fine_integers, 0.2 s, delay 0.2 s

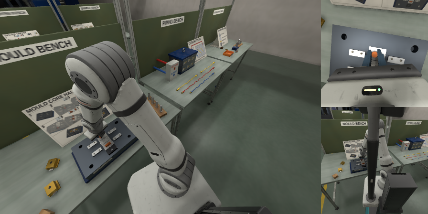R 474 293 99, 31 21 -93, 54 -84 -1, 17. Base. Head -29 47. Camera -6 112 714, 60 -33 -73, -48 -88 0
47393,29306,9919,-28592,-8269,-5537,1652,0,0,0,-5008,8183

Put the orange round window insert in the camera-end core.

47399,29319,8706,-28596,-8264,-5536,9,1,1,-6,-4997,8200
